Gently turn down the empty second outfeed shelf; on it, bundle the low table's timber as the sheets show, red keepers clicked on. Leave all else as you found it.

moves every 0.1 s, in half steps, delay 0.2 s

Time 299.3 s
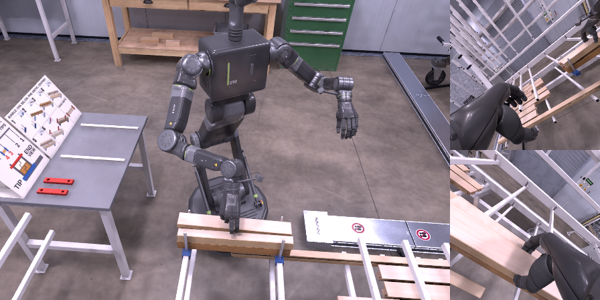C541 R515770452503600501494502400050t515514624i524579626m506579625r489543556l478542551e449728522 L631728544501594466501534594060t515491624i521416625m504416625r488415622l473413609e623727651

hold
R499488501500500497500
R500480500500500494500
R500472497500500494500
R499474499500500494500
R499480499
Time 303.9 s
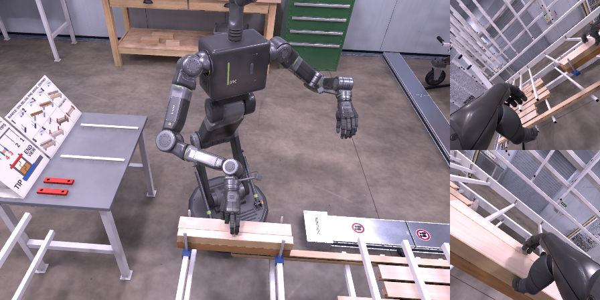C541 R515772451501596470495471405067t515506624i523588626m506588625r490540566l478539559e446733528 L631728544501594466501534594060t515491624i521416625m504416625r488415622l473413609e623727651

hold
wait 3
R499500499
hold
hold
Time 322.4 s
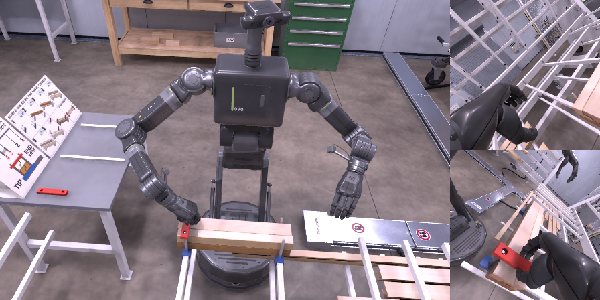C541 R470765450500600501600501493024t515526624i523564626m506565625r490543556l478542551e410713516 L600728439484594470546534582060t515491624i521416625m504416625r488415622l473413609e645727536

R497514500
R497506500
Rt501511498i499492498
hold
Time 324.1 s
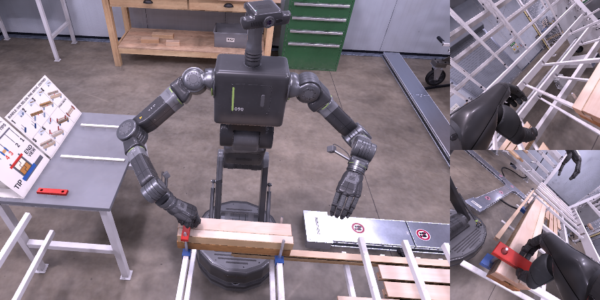C541 R470769450500600500600500493022t516527624i525564625m506564625r490542556l478542551e411715517 L600728439484594469546534582060t515491624i521416625m504416625r488415622l473413609e645727536

hold
hold
hold
Rt501516495i498491497m500493497
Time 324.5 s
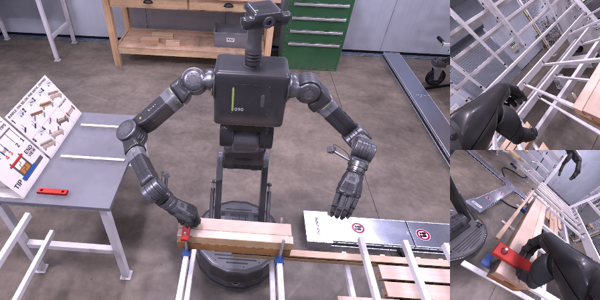C541 R470769450499600501600501493022t516527624i525564625m506564625r490542556l478542551e411715517 L600728438484594470546534582060t515491624i521416625m504416625r488415622l473413609e645727536

Rt501500500i500499500m500499500
Rt500499500i500501500m500501500
Rt500498500i500501500m500501500
Rt500498500i500501500m500501500
Rt500498500i500502500m500502500
Rt500493500i500508499m499508499r500500503l500499503
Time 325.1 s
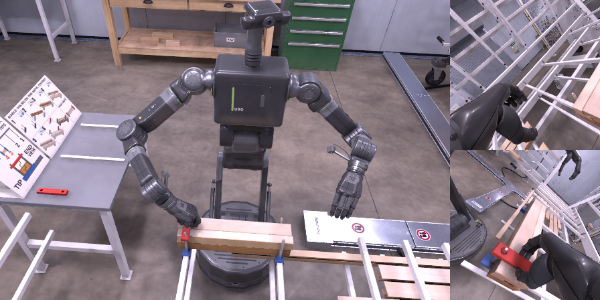C541 R469768450499600501600501493027t516525624i525567626m507567626r490542556l478542551e411714516 L600728438484594470546534582060t515491624i521416625m504416625r488415622l473413609e645727536

Rt499492500i499511499m499511499r500499504
Ri499508500m500508500r500498507l501498506
Rm500503500l500499503
Rr500500504
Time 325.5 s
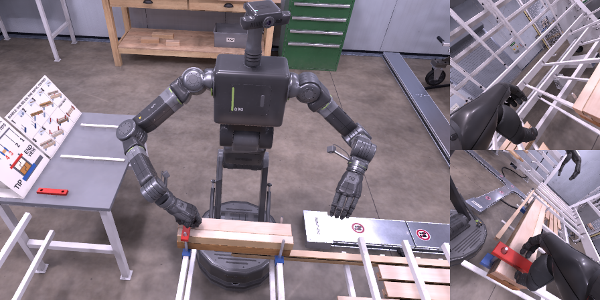C541 R469768450499600501600501493043t515518624i524576625m506576625r490542559l478541553e411714516 L600728438484594470546534582060t515491624i521416625m504416625r488415622l473413609e645727536

Rr500500502l500500502
R500488500r500500502
R499466499
R490442496500504500500r500500501l501500502
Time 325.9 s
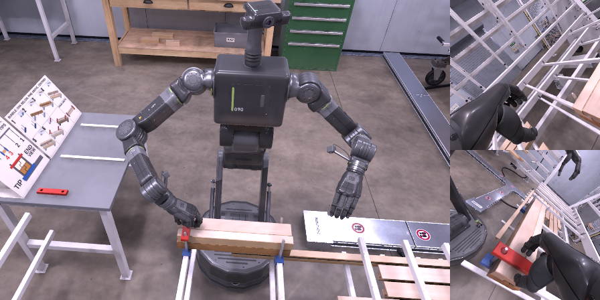C541 R469768450499600501600501493047t515516624i524578626m506578625r490541564l478540557e411714516 L600728438484594470546534582060t515491624i521416625m504416625r488415622l473413609e645727536

R477428493500512500500
R455434487500524500500
R432456483501538499500
R414478480500546497500
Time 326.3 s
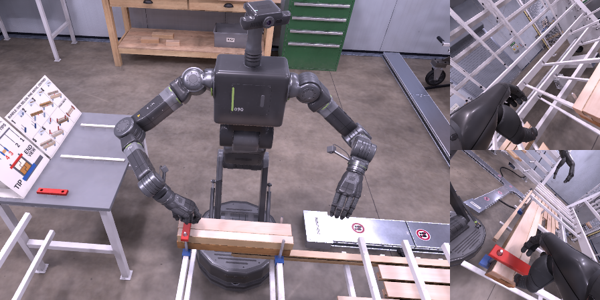C541 R467757449499600501599501488047t515516624i524578626m506578625r490541566l479539559e407709517 L600728438484594470546534582060t515491624i521416625m504416625r488415622l473413609e645727536

R402488480500550500500
R399490485500550500500e465462549
R397492489500550500500
R395496495500550500500
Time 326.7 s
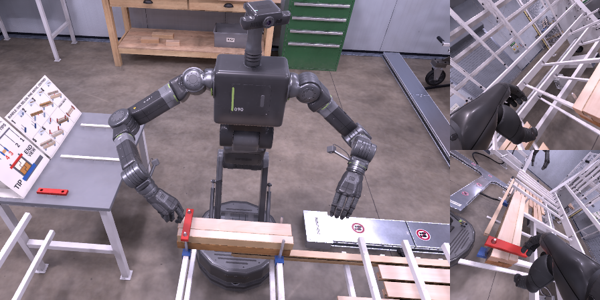C541 R450753445500600501591500458047t515516624i524578626m506578625r490541566l479539559e401703526 L600728438484594470546534582060t515491624i521416625m504416625r488415622l473413609e645727536

R392496501499550501500
R391496508499550501500
R390496515499550501500
R402498517500544500500
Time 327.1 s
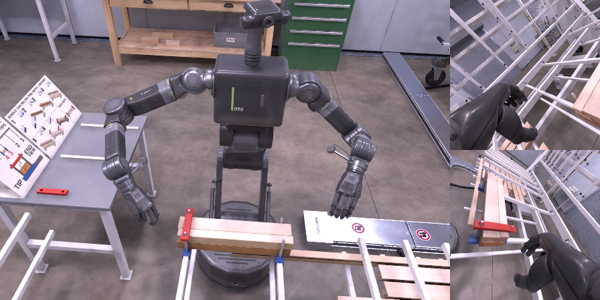C541 R432752445501600501574500433047t515516624i524578626m506578625r490541566l479539559e397698533 L600728438484594470546534582060t515491624i521416625m504416625r488415622l473413609e645727536

R420498515500534500500
R447500509499522501500
R469500505499514501500
R489500503
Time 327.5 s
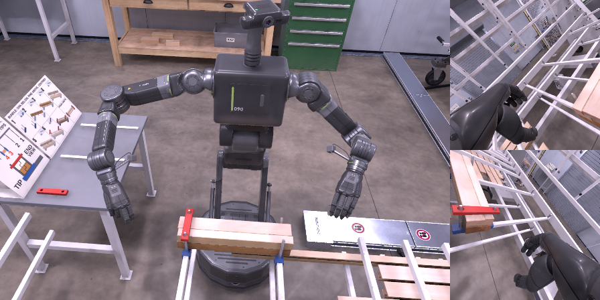C541 R412752448501600500551500414047t515516624i524578626m506578625r490541566l479539559e393690543 L600728439484594469546534582060t515491624i521416625m504416625r488415622l473413609e645727536

hold
hold
hold
hold
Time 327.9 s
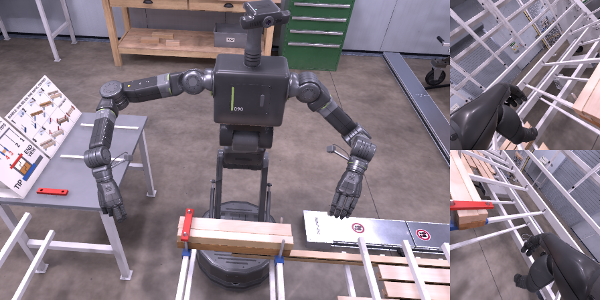C541 R408752449501600500546500411047t515516624i524578626m506578625r490541566l479539559e392688544 L600728439484594469546534582060t515491624i521416625m504416625r488415622l473413609e645727536

hold
hold
R504498498
hold
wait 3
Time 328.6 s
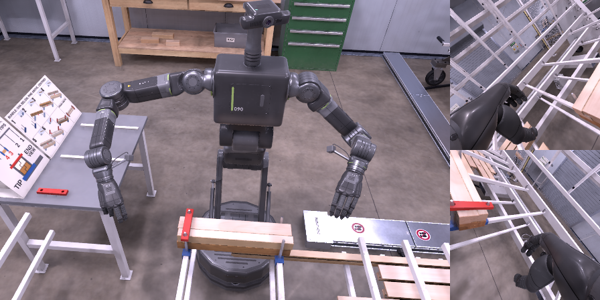C541 R409752448500600500546500411047t515516624i524578626m506578625r490541566l479539559e392688544 L600728439484594469546534582060t515491624i521416625m504416625r488415622l473413609e645727536

B502495494
B504485485
B507474473
B510464463
B512455453
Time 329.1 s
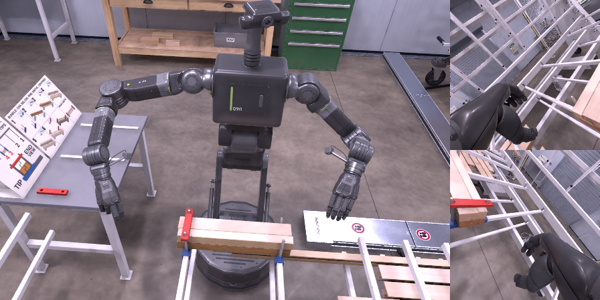C541 R404751451500600500544500410047t515516624i524578626m506578625r490541566l479539559e390688546 L595729436483594470548535580060t515491624i521416625m504416625r488415622l473413609e643727533

B513448446
B514443440
B515439436
B515437434
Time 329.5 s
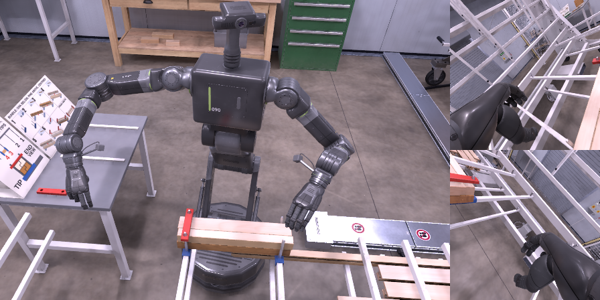C541 R369752466500600500531500405047t515516624i524578626m506578625r490541566l479539559e372688561 L557728424479594473559534573060t515491624i521416625m504416625r488415622l473413609e621727516

B515438435
B514441438
B514444441
B512451449
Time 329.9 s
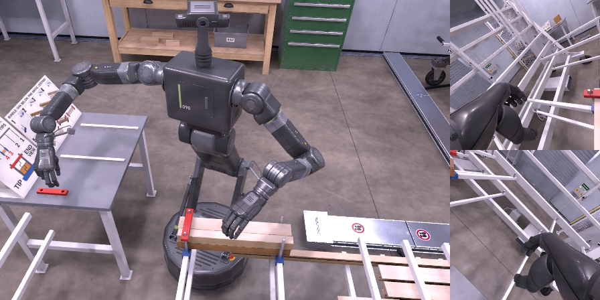C541 R325752497500600500510500400047t515516624i524578626m506578625r490541566l479539559e346688593 L499728417474594478573534559060t515491624i521416625m504416625r488415622l473413609e578726491

B510460458
B508468467
B506479477
B504489488
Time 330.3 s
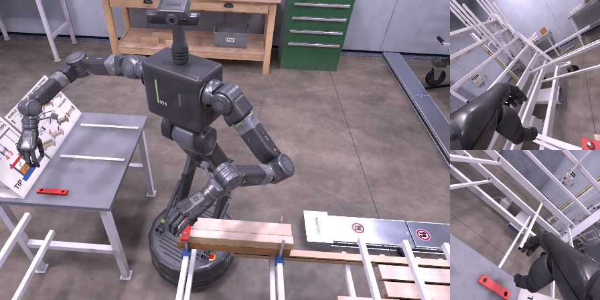C541 R303753519501600499498499400047t515516624i524578626m506578625r490541566l479539559e337688609 L467728419472594481580534549060t515491624i521416625m504416625r488415622l473413609e557726483

hold
hold
hold
hold
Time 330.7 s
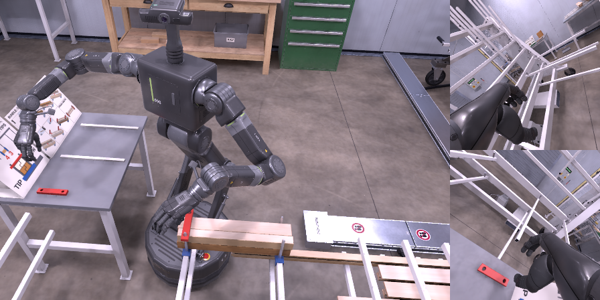C541 R299752525500600500495500400047t515516624i524578626m506578625r490541566l479539559e333688616 L459728419471594482581534547060t515491624i521416625m504416625r488415622l473413609e548726481

hold
hold
hold
R501498499
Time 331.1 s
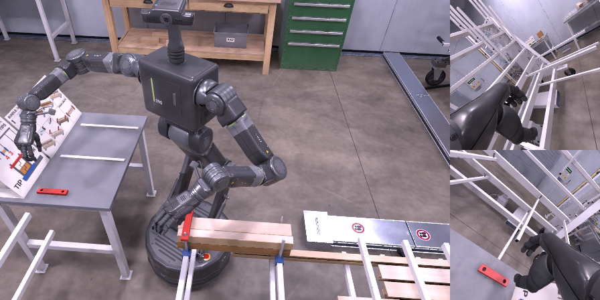C541 R299752525500600500495500400047t515516624i524578626m506578625r490541566l479539559e334688616 L459728420471594482581534547060t515491624i521416625m504416625r488415622l473413609e548727481

hold
hold
R499542499
R499586499
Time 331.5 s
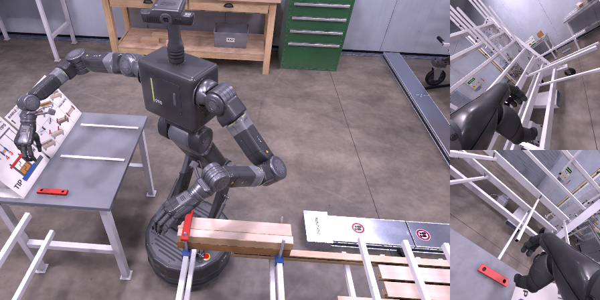C541 R299752525500600500495500400047t515516624i524578626m506578625r490541566l479539559e333688616 L459728420471594482581534547060t515491624i521416625m504416625r488415622l473413609e548727481

R499614499
R496614499500502500500
R497616500
R500616500501502501500
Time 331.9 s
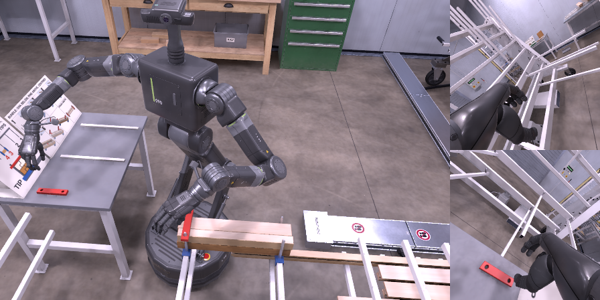C541 R298768525501600500495500400047t515516624i524578626m506578625r490541566l479539559e334695613 L459728420471594482581534547060t515491624i521416625m504416625r488415622l473413609e548727481

R499616499
R499610499
R497576500
R499536501
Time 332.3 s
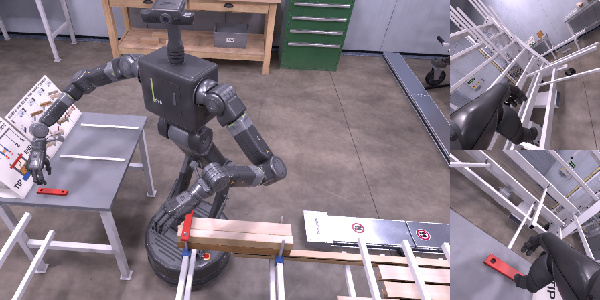C541 R298791525501600500494500400047t515516624i524578626m506578625r490541566l479539559e337709607 L459728420471594482581534547060t515491624i521416625m504416625r488415622l473413609e548727481

hold
hold
R501498499
hold
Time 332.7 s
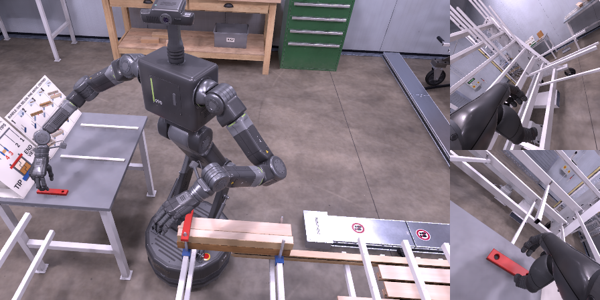C541 R298799525500600500494500400047t515516624i524578626m506578625r490541566l479539559e340715603 L459728420471594482581534547060t515491624i521416625m504416625r488415622l473413609e548727481

hold
R500530500
R500562500
R503572500
R500556500
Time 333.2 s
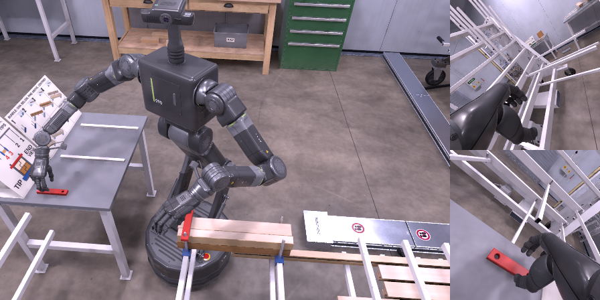C541 R298802525500600500494500400047t515516624i524578626m506578625r490541566l479539559e340716602 L459728420471594482581534547060t515491624i521416625m504416625r488415622l473413609e548726481

R500532500
R500514500t500503500i500497500m500498500
Rt500505500i500495500m500496500
R500502503i500495500m500496500
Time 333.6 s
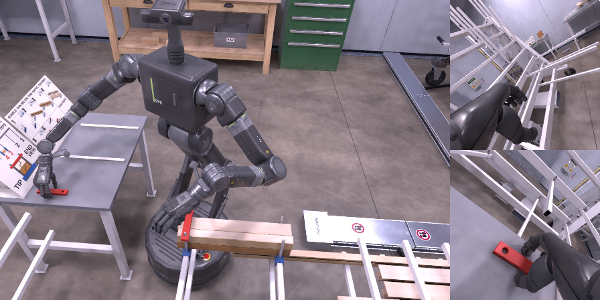C541 R298812525501600500494500400046t515516624i524577625m506577625r490541566l479539559e344724595 L459728419471594482581534547060t515491624i521416625m504416625r488415622l473413609e548727481

R501502501t500504500i500494500m500496500
Rt500504500i500494500m500496500
Ri500494500m500496500
Rt500504500i500494500m500496500
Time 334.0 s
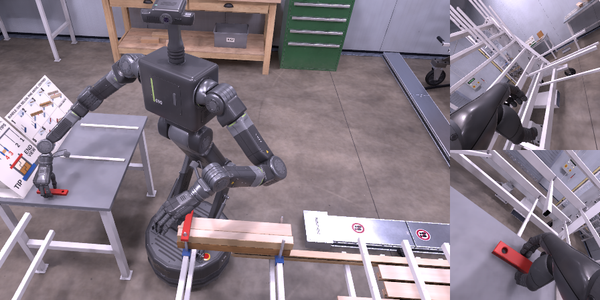C541 R298812525500600500494500400037t515521624i524572626m506572625r490541566l479539559e344724595 L459728420471594482581534547060t515491624i521416625m504416625r488415622l473413609e548727481

Rt500504500i500494499m500496500
Rt500504500i499493499m500496500
Rt500504500i499494500m500496500
Rt500499500i499500500m500496500
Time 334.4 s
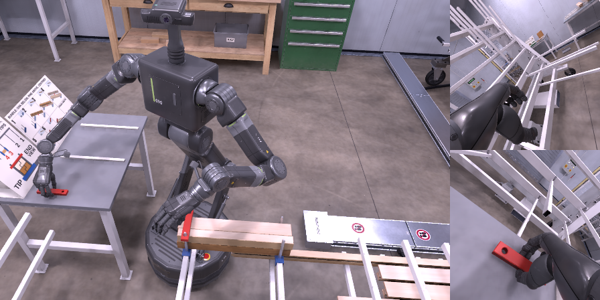C541 R298812525500600500494500400027t515524624i524566625m506567625r490541566l479539559e344724595 L459728419471594482581534547060t515491624i521416625m504416625r488415622l473413609e548727481

Ri500501500m500498501
Rt501509498i499495499m500498499
Rt502518496i499491498m500495498r500500497l500500497
R500500503t502524493i499488496m500492496
R501496501m500491496r500500497e493490505
R501476501i498487496m499490496r500500497l501501498
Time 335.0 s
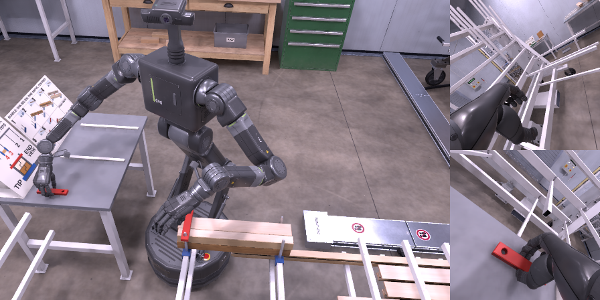C541 R298812525500600500494500400024t515526624i524564626m506565625r490541565l479539559e344724595 L459728419471594482581534547060t515491624i521416625m504416625r488415622l473413609e548727481

R501444499m499490496l501501498
R504412493500498500500r500500497l501501498
R512388484500496500500r500500497l500500498
R518378468500492500500
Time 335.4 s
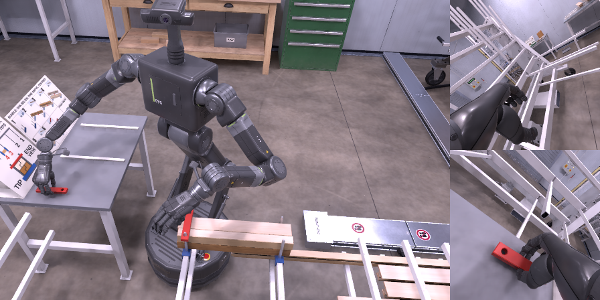C541 R298808525500600500494500400023t515527624i524564626m506565625r490541561l479540555e342720598 L459728419471594482581534547060t515491624i521416625m504416625r488415622l473413609e548727481

R524380452500488500500r500501497l500500498
R532390440500486500500
R538396433500484500500
R547406426500482497500r500501499l500501499
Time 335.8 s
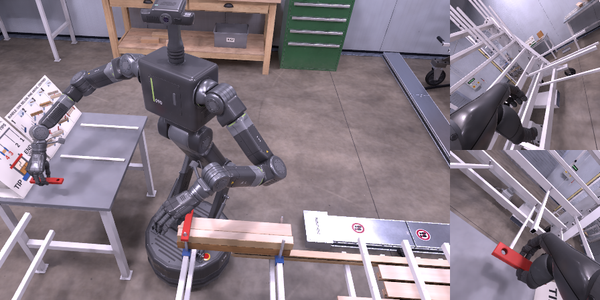C541 R302783518500600500500500400023t515527624i524564626m506565625r490541557l479541552e335707604 L459728420471594482581534547060t515491624i521416625m504416625r488415622l473413609e548727481

R555414420500480497500
R566426417500478500500e488498447
R576438415500476500500e491502438
R583448413500474500500
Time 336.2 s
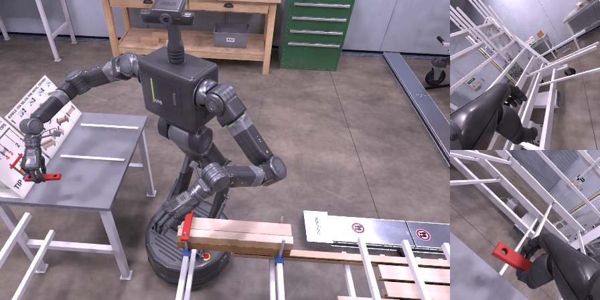C541 R311765503500600500512500401023t515527624i524564626m506565625r490542556l478542551e333705597 L459728419471594482581534547060t515491624i521416625m504416625r488415622l473413609e548726481

R587460414499474499500
R593470417499474499500
R600480420500474500500
R594486434500476500500
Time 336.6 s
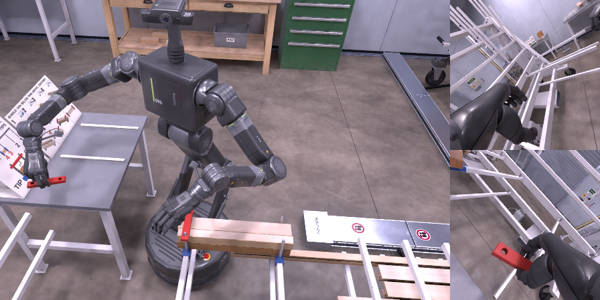C541 R324757488500600500527500404023t515527624i524564626m506565625r490542556l478542551e332707586 L459728419471594482581534547060t515491624i521416625m504416625r488415622l473413609e548726481

R581492448500480500500
R553494467500488500500
R530498484499494499500
R510496495
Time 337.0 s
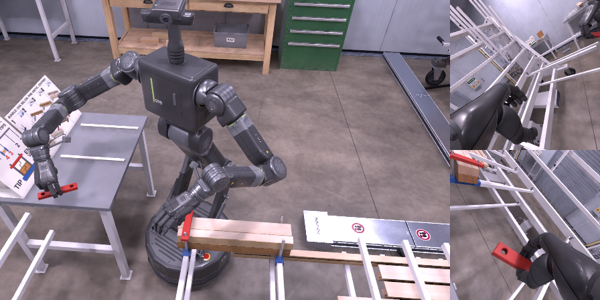C541 R343754474500600501543501410023t515527624i524564626m506565625r490542556l478542551e335711570 L459728419471594482581534547060t515491624i521416625m504416625r488415622l473413609e548726481

R503498500
hold
hold
hold
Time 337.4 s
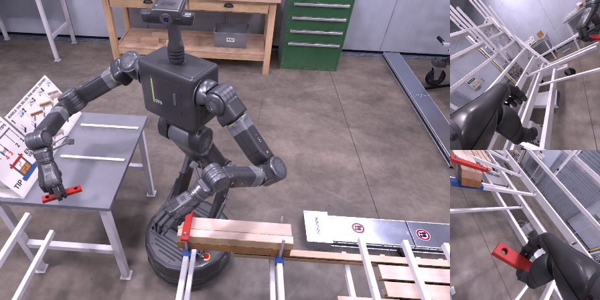C541 R346754472500600500544500410023t515527624i524564626m506565625r490542556l478542551e335711570 L459728419471594482581534547060t515491624i521416625m504416625r488415622l473413609e548726481

hold
hold
R498498506
hold
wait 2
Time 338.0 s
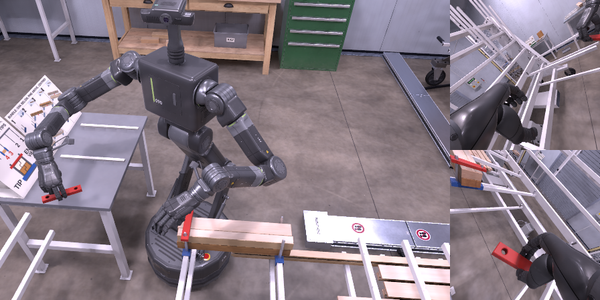C541 R346754472501600500544500410023t515527624i524564626m506565625r490542556l478542551e335711570 L459728419471594482581534547060t515491624i521416625m504416625r488415622l473413609e548726481

R500498503501500501500
B499503505
B497509513
R503496500 B495515523
B493521533
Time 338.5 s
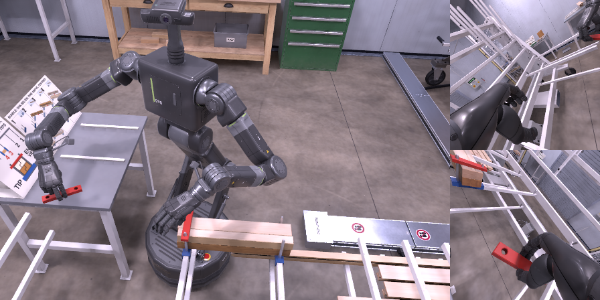C541 R347754472500600500545500411023t515527624i524564626m506565625r490542556l478542551e335711569 L461728419471594481581534548060t515491624i521416625m504416625r488415622l473413609e548726481

B490528543
B488533551
B485538559
B484542565
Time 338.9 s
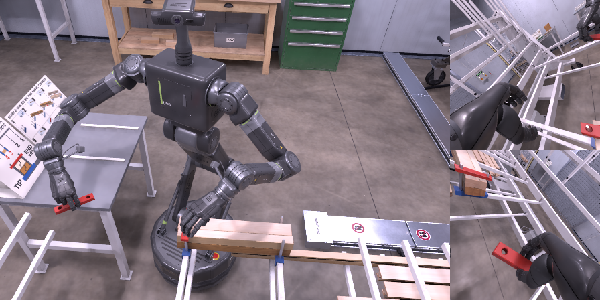C541 R366754458500600500554500416023t515527624i524564626m506565625r490542556l478542551e343711557 L484728418474594479576534556060t515491624i521416625m504416625r488415622l473413609e563726488

B482546571
B481549577
B480551580
B479553583
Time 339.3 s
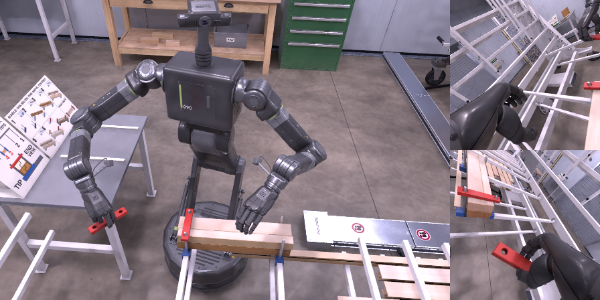C541 R411754437500600501571500430023t515527624i524564626m506565625r490542556l478542551e368711526 L536728424479594473561534571060t515491624i521416625m504416625r488415622l473413609e599726512

B478553584
B478553585
B478553583
B479552582
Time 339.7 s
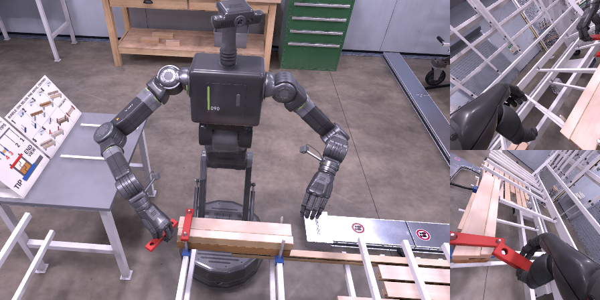C541 R464754426500600501586501449023t515527624i524564626m506565625r490542556l478542551e401711502 L588729444486594469542534584060t515491624i521416625m504416625r488415622l473413609e628726545

B481549576
B482546572
B483543567
B485539561
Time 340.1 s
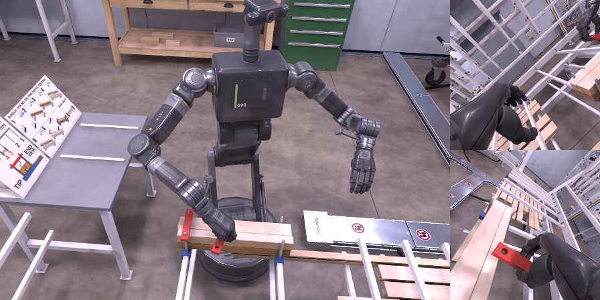C541 R515754428499600500595501470023t515527624i524564626m506565625r490542556l478542551e436711488 L632729474493594466522534591060t515491624i521416625m504416625r488415622l473413609e648726580

B487534553
B489529545
B492523536
B495517526
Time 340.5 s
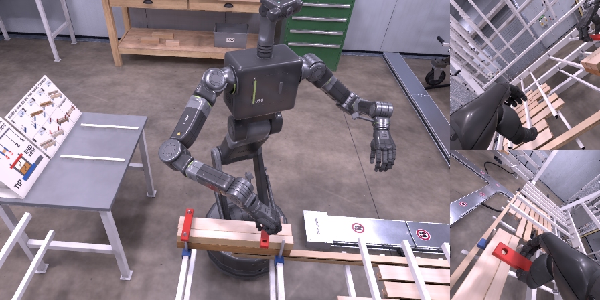C541 R549754437499600500599501486023t515527624i524564626m506565625r490542556l478542551e462711483 L657729500498594466507534594060t515491624i521416625m504416625r488415622l473413609e656726608

B497511517
hold
hold
hold
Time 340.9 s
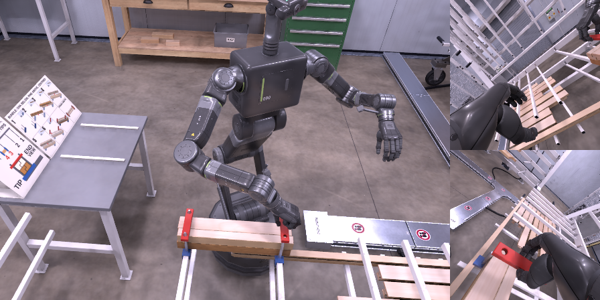C541 R561754441499600500600501491023t515527624i524564626m506565625r490542556l478542551e471711482 L665728510500594466502534594060t515491624i521416625m504416625r488415622l473413609e658726617

hold
hold
hold
hold
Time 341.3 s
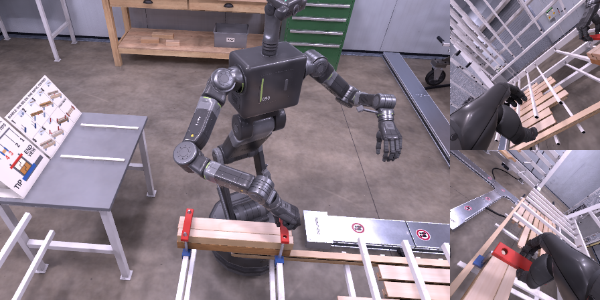C541 R560754440500600500600500491023t515527624i524564626m506565625r490542556l478542551e471711482 L665728509501594466502534594060t515491624i521416625m504416625r488415622l473413609e658726617

hold
hold
R501520517501498499500
R503538532
R502536531
